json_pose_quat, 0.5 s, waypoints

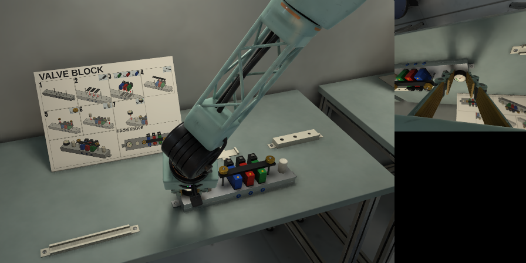R 666 -419 66, -18 -53 -83, 96 -29 -2, 40. Camera 928 338 823, -29 -76 -58, -94 34 1
{"arm": {"position": [0.666, -0.419, 0.066], "rotation": [0.169, 0.767, 0.571, -0.241], "gripper": 0.040}}

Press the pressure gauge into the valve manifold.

{"arm": {"position": [0.664, -0.419, 0.066], "rotation": [0.186, 0.729, 0.618, -0.229], "gripper": 0.031}}
